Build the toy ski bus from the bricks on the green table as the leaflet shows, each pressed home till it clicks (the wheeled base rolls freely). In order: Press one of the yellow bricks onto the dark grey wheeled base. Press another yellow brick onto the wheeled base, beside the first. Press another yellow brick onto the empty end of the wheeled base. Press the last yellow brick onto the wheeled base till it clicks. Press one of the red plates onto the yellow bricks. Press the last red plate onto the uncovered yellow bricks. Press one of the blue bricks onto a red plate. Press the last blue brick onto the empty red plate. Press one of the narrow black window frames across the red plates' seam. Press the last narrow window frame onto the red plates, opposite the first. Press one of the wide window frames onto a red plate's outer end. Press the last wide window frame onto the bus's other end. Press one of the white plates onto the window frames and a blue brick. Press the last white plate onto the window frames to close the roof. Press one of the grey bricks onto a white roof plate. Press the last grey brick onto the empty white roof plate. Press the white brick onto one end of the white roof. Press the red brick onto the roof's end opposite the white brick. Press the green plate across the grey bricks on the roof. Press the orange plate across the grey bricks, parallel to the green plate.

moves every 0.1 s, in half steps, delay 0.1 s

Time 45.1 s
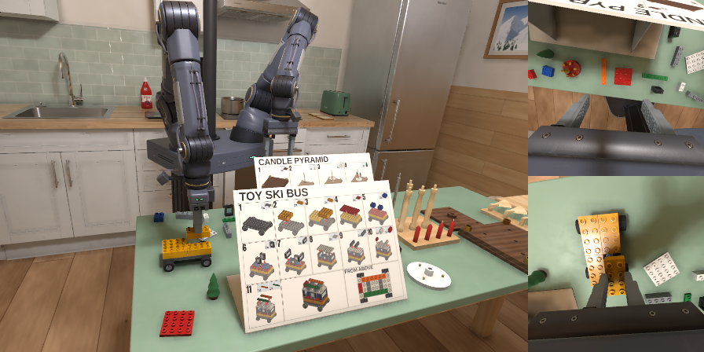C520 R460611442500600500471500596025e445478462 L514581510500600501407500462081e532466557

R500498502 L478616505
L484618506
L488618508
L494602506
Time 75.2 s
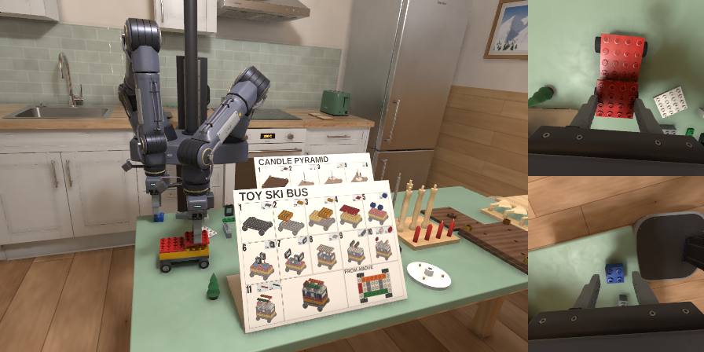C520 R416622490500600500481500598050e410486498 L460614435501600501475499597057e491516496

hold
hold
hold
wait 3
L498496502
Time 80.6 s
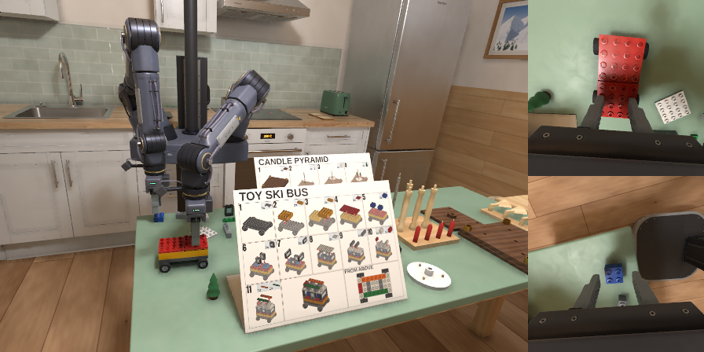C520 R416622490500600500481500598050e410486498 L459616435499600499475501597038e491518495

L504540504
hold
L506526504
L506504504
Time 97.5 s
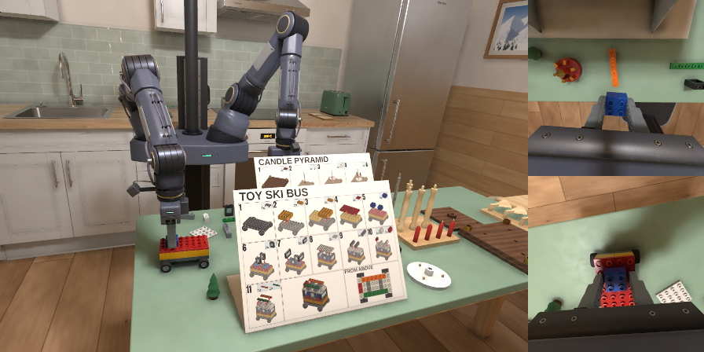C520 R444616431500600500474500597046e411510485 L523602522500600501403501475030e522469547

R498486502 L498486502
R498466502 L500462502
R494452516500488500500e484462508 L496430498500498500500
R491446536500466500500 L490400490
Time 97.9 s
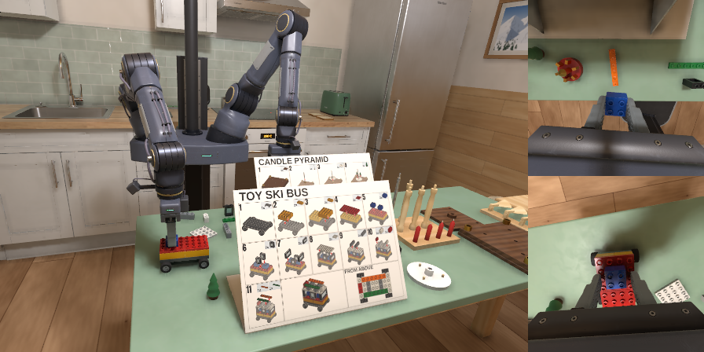C520 R444612432500600500474500596046e410505486 L523596522501600501403501475030e520464555

R483456556500448500500 L475386473
R476472569500440500500 L461390449
R472484575500436500500 L448404429
R474486577500434500500 L436418420
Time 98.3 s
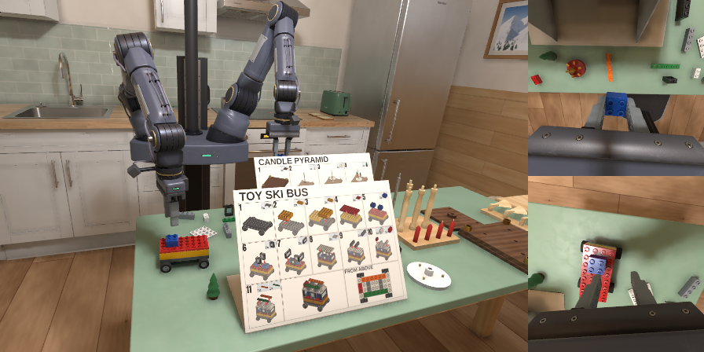C520 R440604444500600500439500579046e403491491 L517573514501600500403501474030e512458568

R476488581500434500500 L426434412
R478492583500436500500 L426456408
R476496585500436500500 L423474402
R476496585500434500500e470470517 L421486400
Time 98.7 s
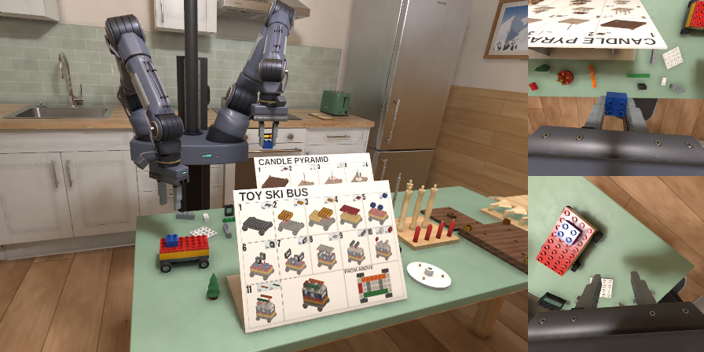C520 R436602462500600499408501540046e397482496 L502561494501600501403501474030e511460556

R474496581500436502500e472474515 L423494400
R474496581500436502500 L425498398
R476496579500440500500 L427506396
R480496569502450500500 L427512400
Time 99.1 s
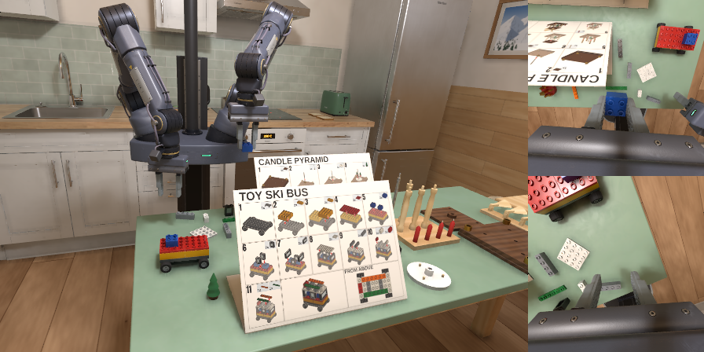C520 R430601479500600499400500492046e392476500 L486560471501600501403501474030e505466535

R483498556502460500500 L423524402
R489500540500470500500 L424540404
R495500526500482500500 L430564412
R498498512 L438588422496500502500
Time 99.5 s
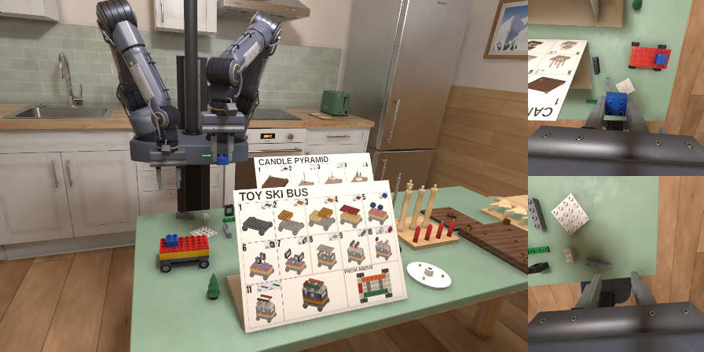C520 R427601489501600499406500466046e391474502 L472565452501600502403501474030e497476519

L450608435
L465612455e470588441
R500500502500500500500 L477614473
L488610488
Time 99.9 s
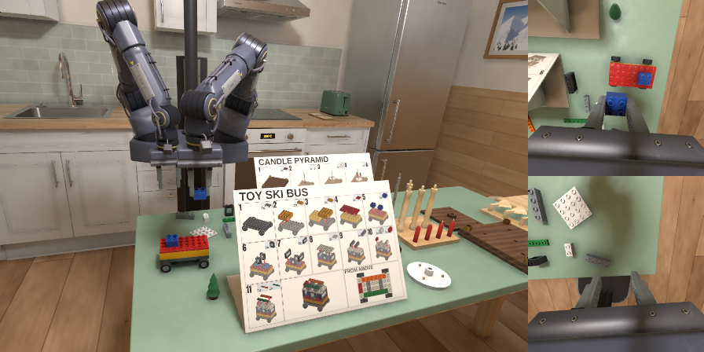C520 R427601490501600500407500464046e391474503 L460589437500600501403500474030e486498502

L496592496
L502562500
L504532502
L504512502
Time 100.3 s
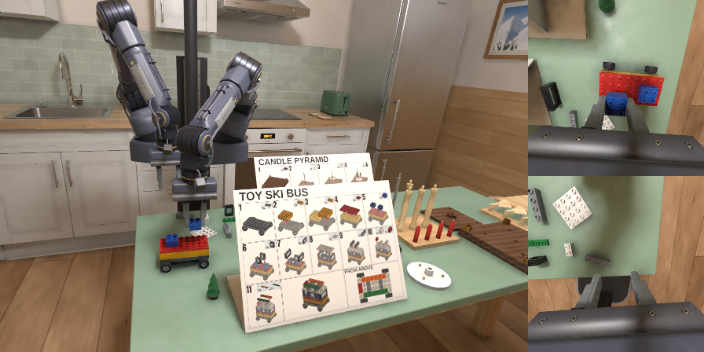C520 R427601490501600500407500464046e391474503 L459607436500600500403500474030e485506498

hold
hold
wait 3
L500500504
R502500502
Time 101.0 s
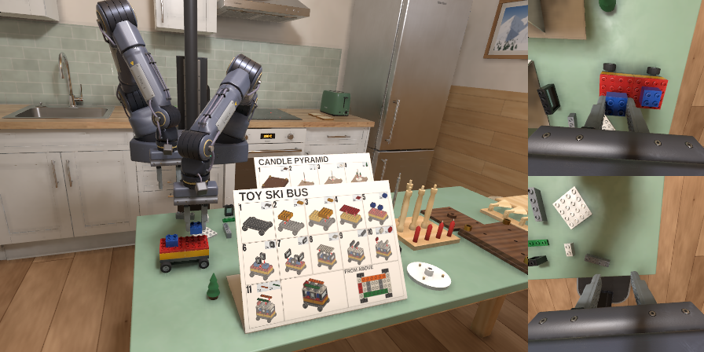C520 R427601490501600500407500464046e391474503 L459608436500600500403500474030e485507498

hold
hold
hold
L502500498
L504504494502500498500
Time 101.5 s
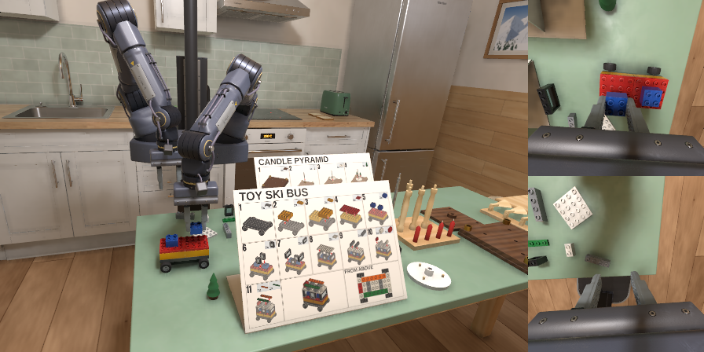C520 R427601490501600500407500464046e391474503 L460608436500600500403500474030e485507498

L502518494
L500530496
L502526500
L502514502
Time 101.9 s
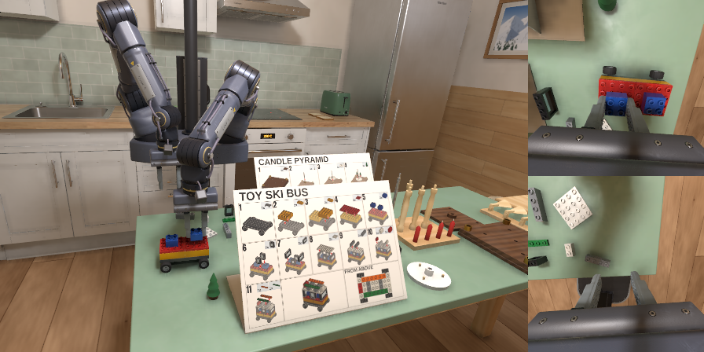C520 R427601490501600500407500464046e391474503 L460613435501600501403501474030e484512496

L500506504
L500506504
hold
hold
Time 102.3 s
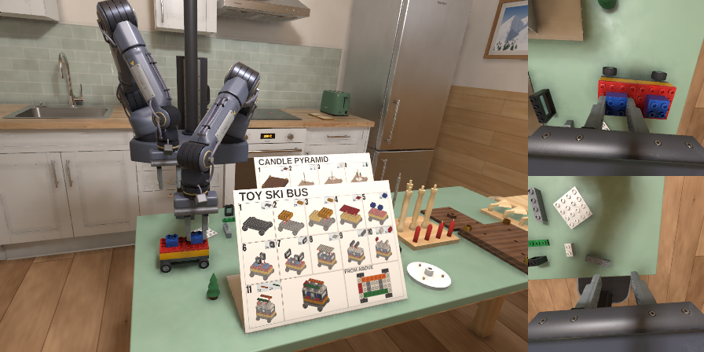C520 R427601490501600500407500464046e391474503 L460614435500600501403501474030e483512496

hold
L500492500
L500488500
L500490502
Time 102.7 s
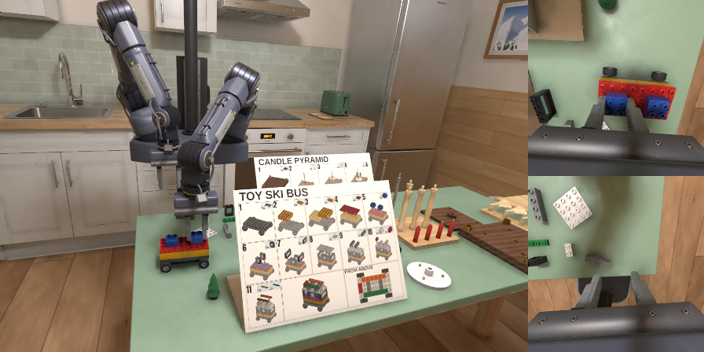C520 R427601490501600500407500464046e391474503 L460613435500600501403501474030e484512496

L498496506500502500500
L498504504
L498508502
hold
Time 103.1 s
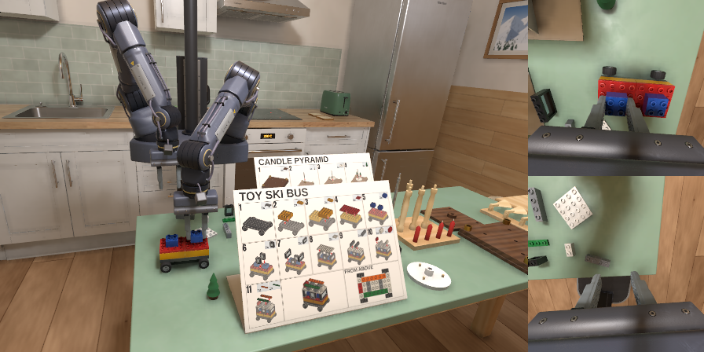C520 R427601490501600500407500464046e391474503 L460614435500600501403501475030e483512496

hold
hold
L502494502
L502490502
hold
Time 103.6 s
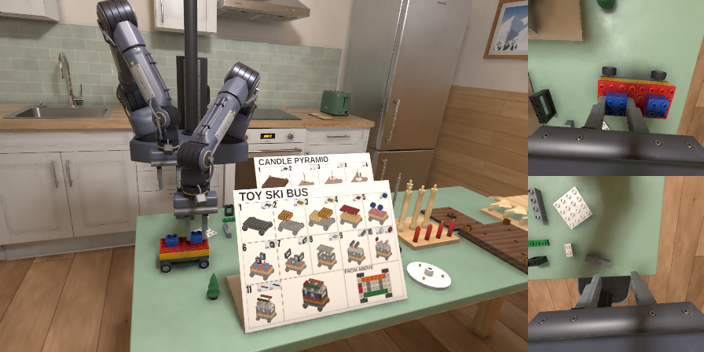C520 R427601490501600500407500464046e391474503 L460614435501600501403501475030e483512496

L498498502500498500500
L498504502
L500508502
hold
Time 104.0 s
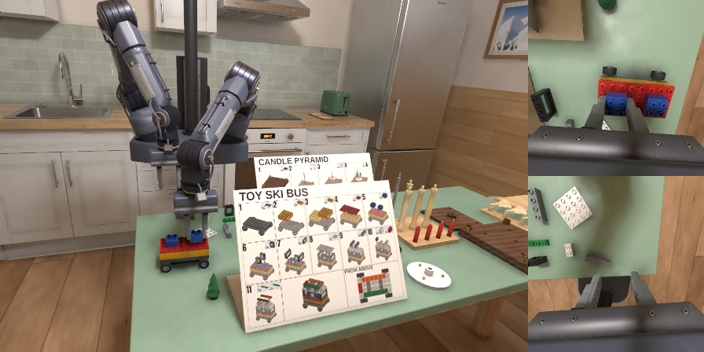C520 R427601490501600500407500464046e391474503 L460614435500600501403501474030e483512496

hold
hold
L500494504
L500490504
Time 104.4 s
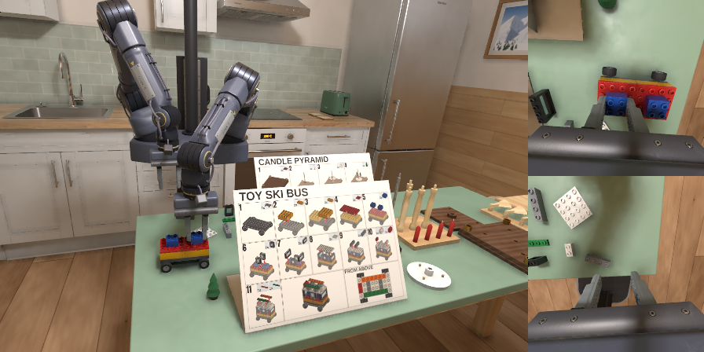C520 R427601490501600500407500464046e391474503 L460614435501600501403501474030e483512496

hold
hold
L498502504
L500506504
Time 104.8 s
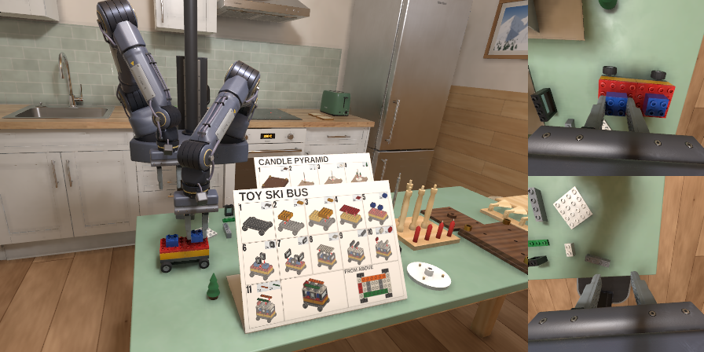C520 R427601490501600500407500464046e391474503 L460613435500600501403501474030e483511496

hold
hold
hold
L498494500
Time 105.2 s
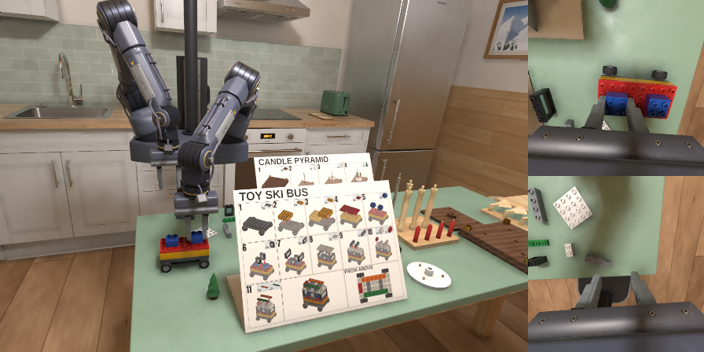C520 R427601490501600500407500464046e391474503 L460614436501600501403501474030e484512496

L498490500
L498490500
L500496502500502500500
L500502502
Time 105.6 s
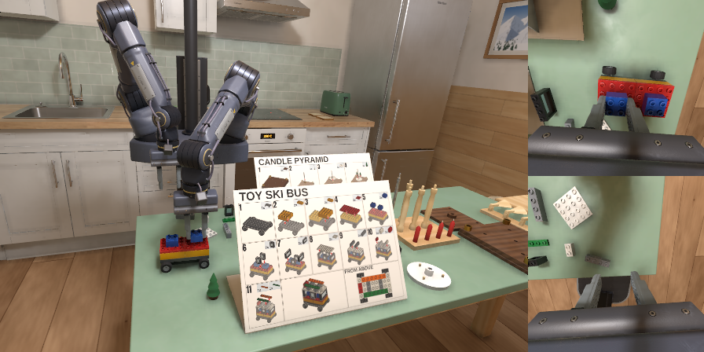C520 R427601490501600500407500464046e391474503 L460613435500600501403501475030e483511496

L500508502
hold
hold
hold
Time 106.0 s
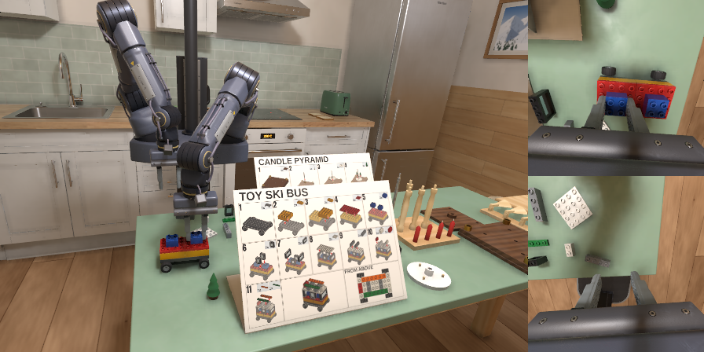C520 R427601490501600500407500464046e391474503 L460614435501600501403501475030e483512496

L502494502
L502490502
hold
L498498502500498500500
L498502502
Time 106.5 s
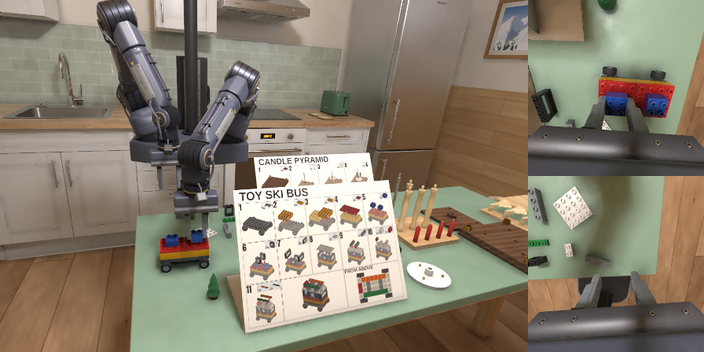C520 R427601490501600500407500464046e391474503 L460613435500600501403501475030e483511496

L500504502
L500504502
hold
hold
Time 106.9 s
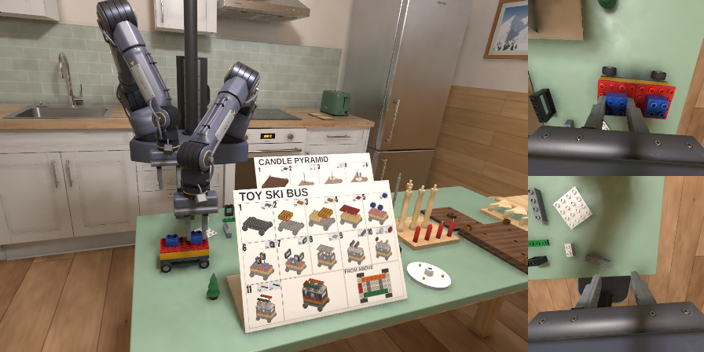C520 R427601490501600500407500464046e391474503 L460614435501600501403501474030e483512496

hold
L500494502
L502490502
L500492502
L498496504
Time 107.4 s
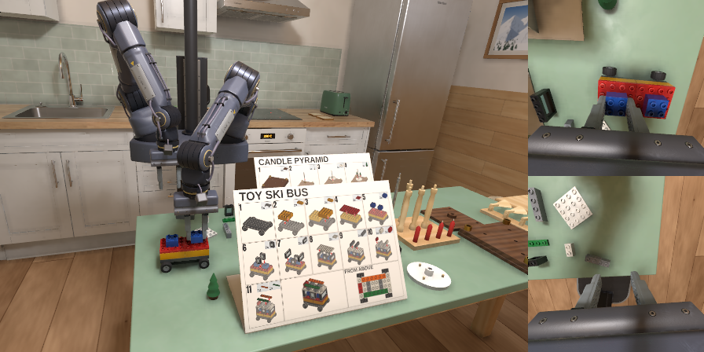C520 R427601490501600500407500464046e391474503 L460613435501600501403501474030e483511496

L498502504
L500506504
hold
hold
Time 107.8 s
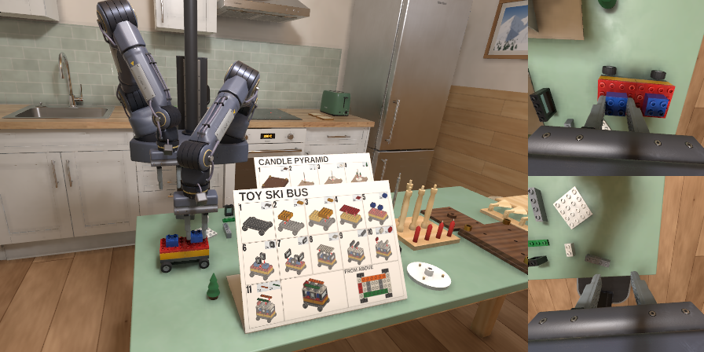C520 R427601490501600500407500464046e391474503 L460614435501600501403501474030e483512496

hold
L500504500
L500512500
L502514502
